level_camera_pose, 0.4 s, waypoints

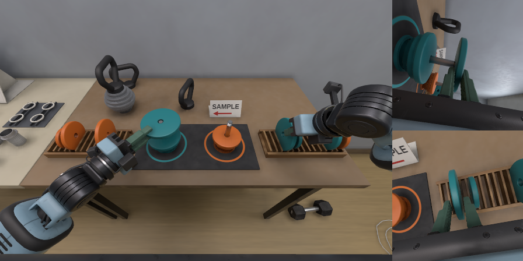R 298 368 302, 0 87 49, 100 -1 1, 24. L -140 351 287, 62 0 79, 0 -100 0, 13. Base. Head 0 50. Camera 1252, 0 77 64, 100 0 0
R575592325500587549600499501024 L465588322562500579500400500013 B500500500 E500500

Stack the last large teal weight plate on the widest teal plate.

R575593326500587550600499501000 L465597322562498579499400499028
